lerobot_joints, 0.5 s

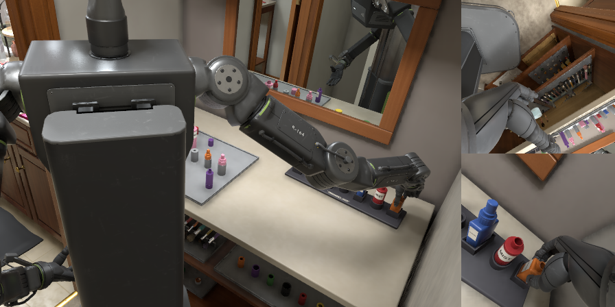R joints -32 46 67 44 66 -46 -31, 75 -807 887, -1 0 -100, 56 -83 0, 22, tips 13 22 105, 20 56 105, 5 57 105, -8 36 47, -18 35 43. L joints -54 7 2 96 107 -50 55, 146 114 815, 64 -73 22, -5 25 97, 81, tips 13 10 103, 18 -89 104, 3 -90 105, -11 -90 102, -24 -88 86. Torso joints 848. Base. Camera -620 -2 1621, 78 -28 -56, -28 -96 8
{"right_j1.pos": -32.4, "right_j2.pos": 46.0, "right_j3.pos": 67.0, "right_j4.pos": 43.6, "right_j5.pos": 65.7, "right_j6.pos": -45.6, "right_j7.pos": -30.7, "right_grip.pos": 28, "right_thumb_x.pos": 13.3, "right_thumb_y.pos": 21.5, "right_thumb_z.pos": 104.5, "right_index_x.pos": 19.8, "right_index_y.pos": 56.3, "right_index_z.pos": 105.2, "right_middle_x.pos": 5.3, "right_middle_y.pos": 56.5, "right_middle_z.pos": 105.1, "right_ring_x.pos": -8.4, "right_ring_y.pos": 35.9, "right_ring_z.pos": 47.2, "right_little_x.pos": -18.3, "right_little_y.pos": 35.4, "right_little_z.pos": 42.7, "left_j1.pos": -53.8, "left_j2.pos": 7.1, "left_j3.pos": 2.2, "left_j4.pos": 96.5, "left_j5.pos": 106.8, "left_j6.pos": -49.6, "left_j7.pos": 55.1, "left_grip.pos": 100, "left_thumb_x.pos": 12.7, "left_thumb_y.pos": 10.3, "left_thumb_z.pos": 103.3, "left_index_x.pos": 17.7, "left_index_y.pos": -89.0, "left_index_z.pos": 104.3, "left_middle_x.pos": 3.3, "left_middle_y.pos": -89.5, "left_middle_z.pos": 105.3, "left_ring_x.pos": -10.5, "left_ring_y.pos": -90.1, "left_ring_z.pos": 102.1, "left_little_x.pos": -23.6, "left_little_y.pos": -87.9, "left_little_z.pos": 85.7, "t1.pos": 848.0, "forward.pos": 0.0, "left.pos": 0.0, "turn_left.pos": 0.0}

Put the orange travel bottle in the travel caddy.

{"right_j1.pos": -31.1, "right_j2.pos": 46.2, "right_j3.pos": 66.5, "right_j4.pos": 41.4, "right_j5.pos": 66.1, "right_j6.pos": -44.8, "right_j7.pos": -32.5, "right_grip.pos": 9, "right_thumb_x.pos": 14.4, "right_thumb_y.pos": 35.3, "right_thumb_z.pos": 101.0, "right_index_x.pos": 19.1, "right_index_y.pos": 49.8, "right_index_z.pos": 103.6, "right_middle_x.pos": 4.6, "right_middle_y.pos": 50.7, "right_middle_z.pos": 102.8, "right_ring_x.pos": -8.6, "right_ring_y.pos": 35.2, "right_ring_z.pos": 46.8, "right_little_x.pos": -18.0, "right_little_y.pos": 35.5, "right_little_z.pos": 42.7, "left_j1.pos": -53.8, "left_j2.pos": 7.1, "left_j3.pos": 2.2, "left_j4.pos": 96.5, "left_j5.pos": 106.8, "left_j6.pos": -49.6, "left_j7.pos": 55.1, "left_grip.pos": 100, "left_thumb_x.pos": 12.6, "left_thumb_y.pos": 10.3, "left_thumb_z.pos": 103.3, "left_index_x.pos": 17.7, "left_index_y.pos": -89.0, "left_index_z.pos": 104.3, "left_middle_x.pos": 3.3, "left_middle_y.pos": -89.5, "left_middle_z.pos": 105.3, "left_ring_x.pos": -10.5, "left_ring_y.pos": -90.1, "left_ring_z.pos": 102.1, "left_little_x.pos": -23.7, "left_little_y.pos": -87.9, "left_little_z.pos": 85.7, "t1.pos": 848.0, "forward.pos": 0.0, "left.pos": 0.0, "turn_left.pos": 0.0}
